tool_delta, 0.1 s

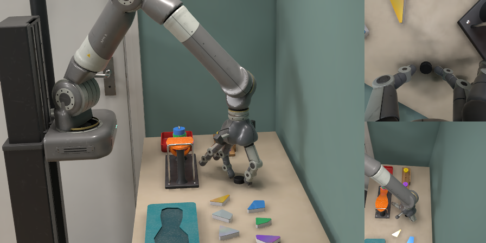R 138 728 1654, 0 100 0, -67 0 74, 44, tips 0 -35 176, 30 124 157, 0 33 178, -30 125 157. Camera 755, -1 32 95, 100 4 0

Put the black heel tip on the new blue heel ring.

R500501501500500500501t500500500i500500500m500500500r500499501
